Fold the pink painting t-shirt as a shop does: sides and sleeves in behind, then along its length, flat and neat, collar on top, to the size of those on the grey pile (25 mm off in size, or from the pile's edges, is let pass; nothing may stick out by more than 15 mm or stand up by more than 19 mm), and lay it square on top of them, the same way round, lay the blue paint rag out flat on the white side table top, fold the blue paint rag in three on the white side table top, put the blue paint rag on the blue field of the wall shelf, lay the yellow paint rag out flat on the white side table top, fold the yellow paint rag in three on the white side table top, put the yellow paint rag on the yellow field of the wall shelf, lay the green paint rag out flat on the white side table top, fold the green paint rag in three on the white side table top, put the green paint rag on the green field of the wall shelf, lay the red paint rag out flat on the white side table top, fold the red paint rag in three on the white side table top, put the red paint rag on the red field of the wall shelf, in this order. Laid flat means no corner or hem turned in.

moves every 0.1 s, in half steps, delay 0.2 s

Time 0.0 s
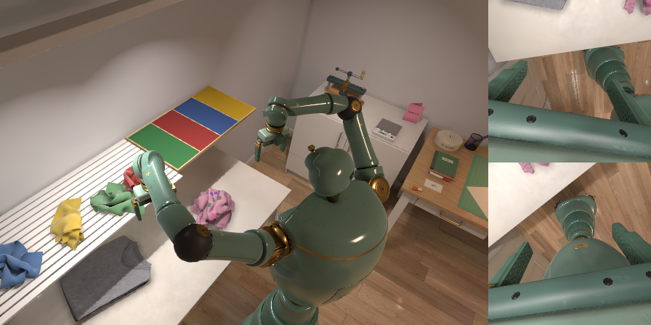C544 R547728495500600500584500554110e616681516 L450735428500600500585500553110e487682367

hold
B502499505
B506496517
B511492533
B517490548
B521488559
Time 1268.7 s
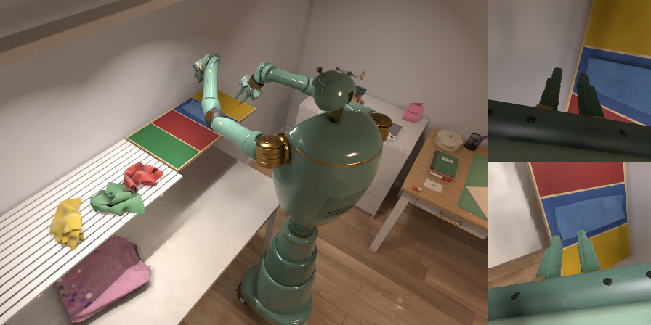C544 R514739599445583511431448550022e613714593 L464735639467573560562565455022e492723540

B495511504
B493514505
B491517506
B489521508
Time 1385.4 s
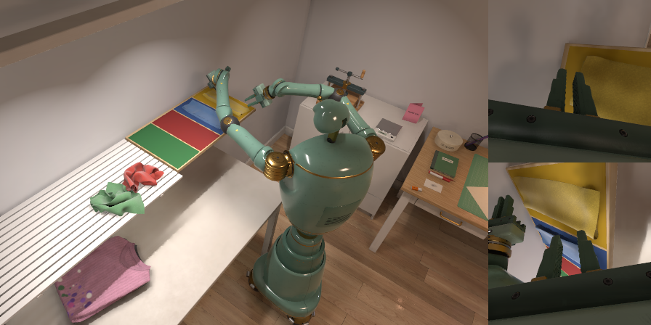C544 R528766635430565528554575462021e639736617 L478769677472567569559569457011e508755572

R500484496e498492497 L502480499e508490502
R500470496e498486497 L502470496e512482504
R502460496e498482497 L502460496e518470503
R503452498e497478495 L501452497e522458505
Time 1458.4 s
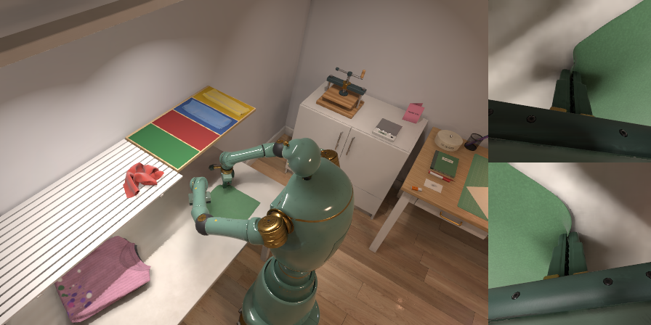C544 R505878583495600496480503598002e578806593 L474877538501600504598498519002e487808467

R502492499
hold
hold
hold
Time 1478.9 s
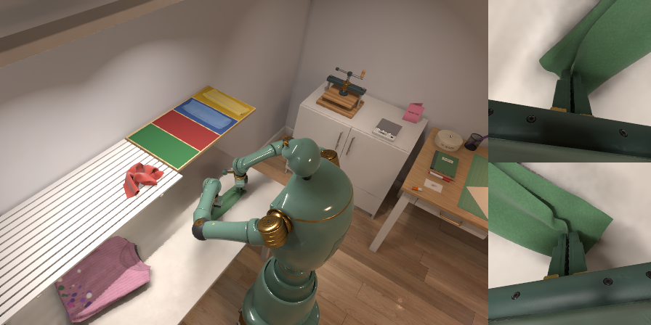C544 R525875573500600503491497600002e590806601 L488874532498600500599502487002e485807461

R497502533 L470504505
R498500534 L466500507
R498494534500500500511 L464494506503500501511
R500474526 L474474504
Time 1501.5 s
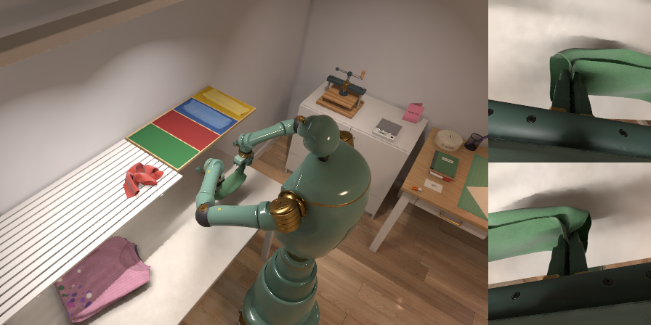C544 R526831570491599492565512575003e598768600 L491830530496599510567495574003e488771453

R500428486495498508500 L496426486501502509500
R500426486495498508500 L498424485501502509500
R502424485494498509500 L499424484500500507500
R501424483494500509500 L500424486498500508500
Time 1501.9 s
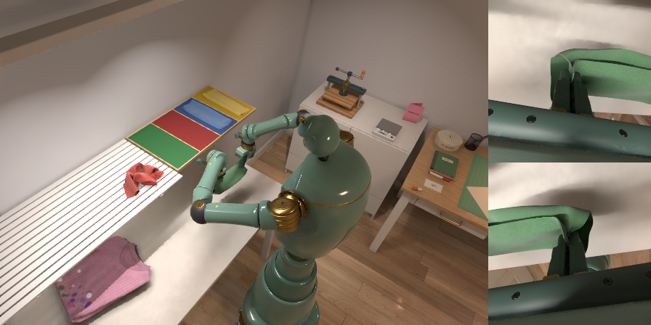C544 R526817567485598488563518576003e599762603 L490816528489599511568499573003e485764451

R502426485493500507500 L500426486499500510500
R500424486493498507500 L499426484499500510500
R499426484495498508500 L499428484500500507500
R498426482495498508500 L498424485500500507500
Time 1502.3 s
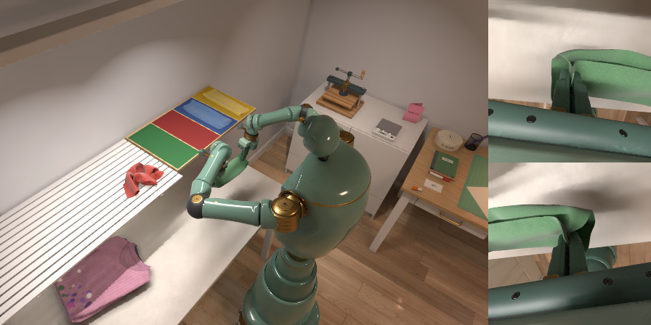C544 R526799563479596483561527575003e602753606 L490798524481598511568505573003e482750448

R500426481494498509500 L498424485499502510500e497450492
R501428483494498509500 L499426484499502510500
R502426485494498509500 L500426486499500510500
R502430487493498507500e504476502 L500428486500500507500
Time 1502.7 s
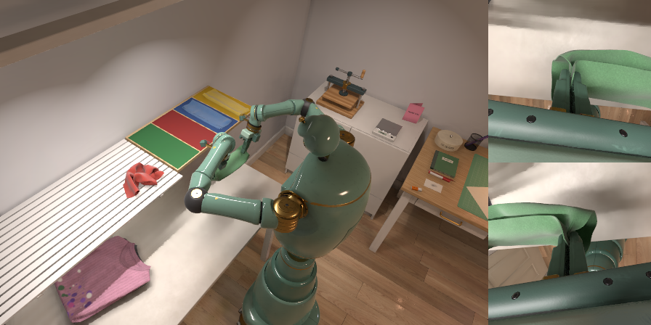C544 R526785560473594479558533575003e602747607 L489783521476596512568508573003e481741447

R499442491494500506500 L498442489500500507500
R499460494498500504500 L497460492
R498480497 L499480494499500503500
hold
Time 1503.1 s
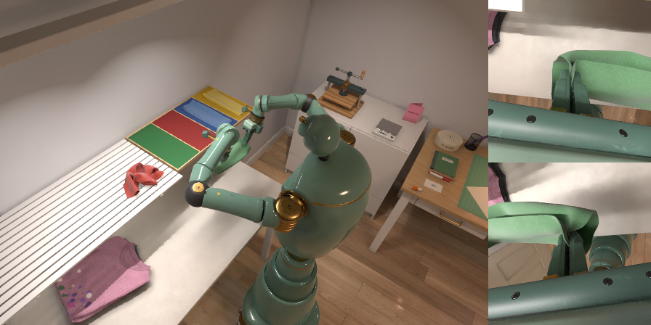C544 R526771558469592475556539573003e602741607 L489770519470595512568512573003e482730445

hold
hold
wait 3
B500504494
B499512484
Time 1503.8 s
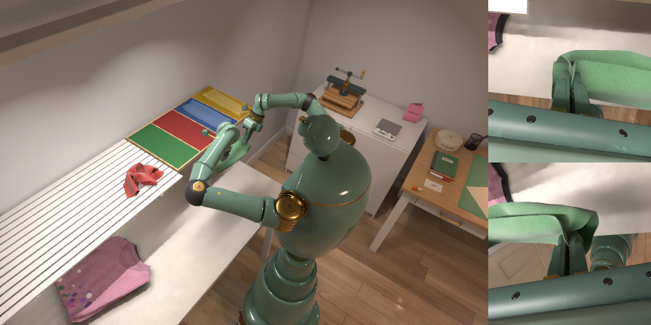C544 R525770557469592475555539574003e602739607 L489768518470595512568512573003e482728444

B498521473
B497529463
B497536453
R501498497 B497541446
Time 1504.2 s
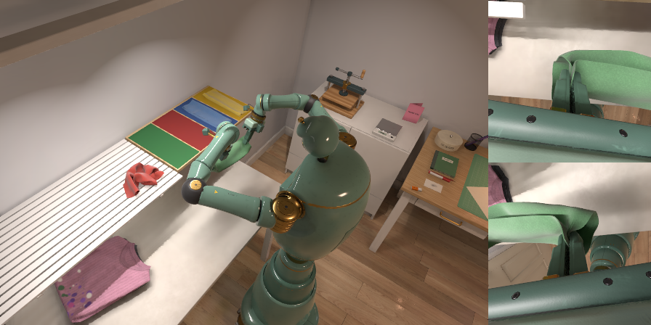C544 R527770557467592476559539571003e605739603 L489768520470595513571513569003e478728446

B497545440
B497549436
B496551433
R499500498500500500500 B496550434
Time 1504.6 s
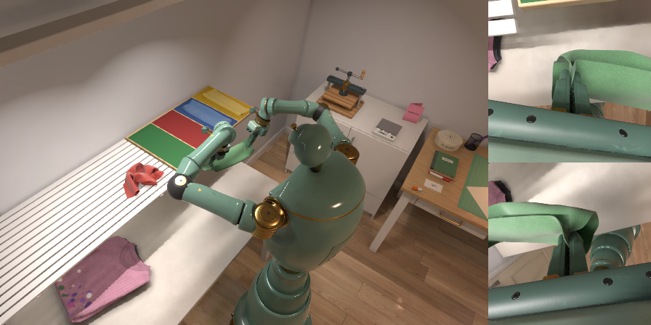C544 R531770553464592482569539561003e615739586 L487768522473595518581513557003e465728451

B497548438
R502500503 B497546440
B497540448
B497535455
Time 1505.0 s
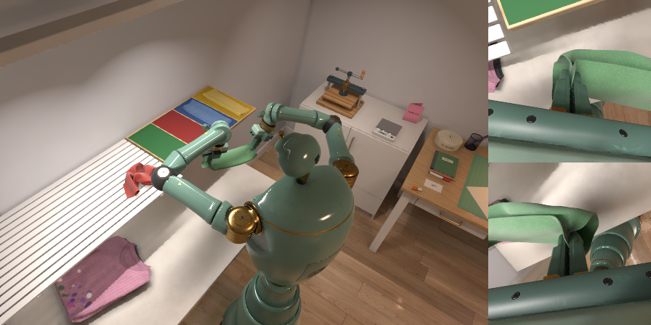C544 R534770547461591490580539546003e624740562 L485768525477595523591512540003e450728461

B497527465
B498518476
B499510487
hold
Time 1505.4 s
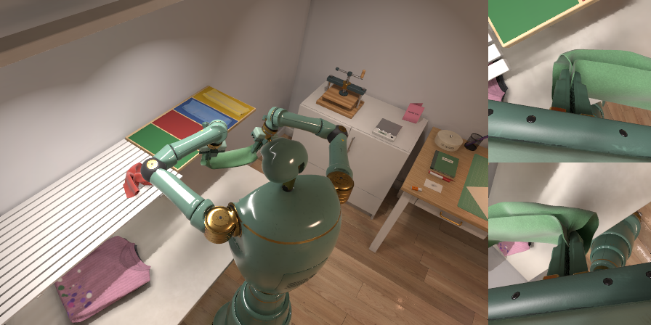C544 R536769543460592495585539534003e627740546 L484768528480595526595512527003e440728469

hold
hold
hold
hold
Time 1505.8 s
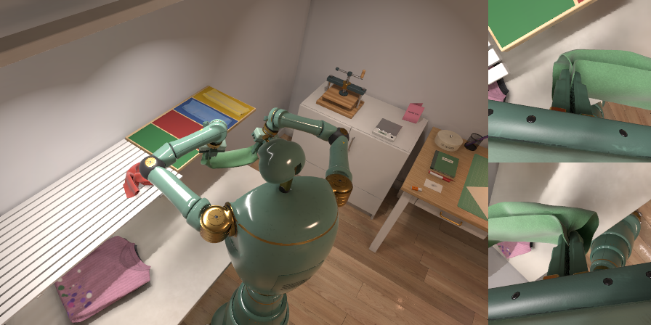C544 R536770542460591496586539532003e628740543 L484768529481595526596513525003e439728470

hold
hold
R489496497499504503500 L487496506501504502500
R473490498499508506500 L472492515501510506500
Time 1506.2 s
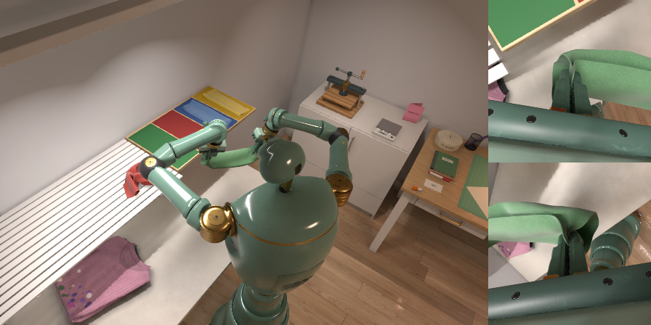C544 R536770542460591496586539532003e627740543 L484768529481595526596512525003e439728470

R455486495498514508500 L452488525503516508500
R439482493496520512500 L438482534504522510500
R434480492497522514500 L431482536505524511500
R433480495497522514500 L431480536506524513500
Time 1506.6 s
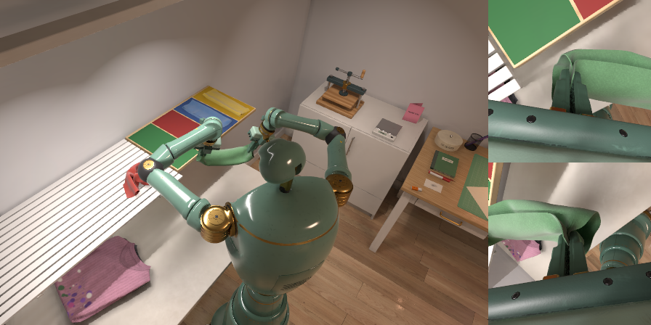C544 R529768542456590498586544525003e624739544 L477766533480593529597516516003e437730469

R433480495495520515500 L432480535506522513500
R436478495496520517500 L434480534506522513500
R436478495498522515500 L432482535506524513500e494528494
R433478495497522514500 L432484538506524513500
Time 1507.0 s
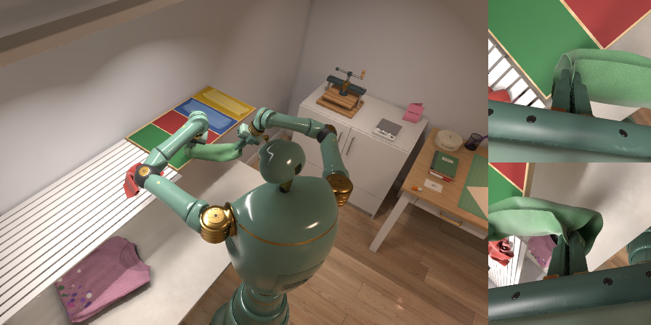C544 R514764541447585502585553510003e614737545 L462762541477590536597524500003e435735466

R432484497495520515500 L435488540505522511500
R430492501495520515500 L437492542505522511500
R427498503497520514500 L439498543506524513500
R424502503498522515500e442516489 L439502543506524513500
